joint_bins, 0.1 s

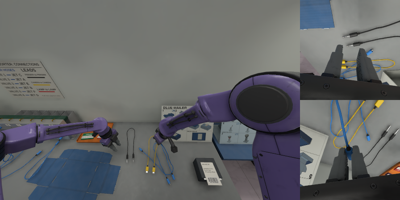R joints 143 -7 24 114 -15 -19 6, 465 -56 209, 20 15 -97, -62 79 0, 13. L joints 109 52 46 105 -49 -62 -58, 460 217 148, -10 -27 -96, 94 -35 0, 29. Torso joints 838. Base. Head 0 38. Camera 137 0 787, 79 0 -62, 0 -100 0

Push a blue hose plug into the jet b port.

132 131 129 130 131 122 130 0 123 123 131 122 131 124 115 80 128 128 128 128 128 128
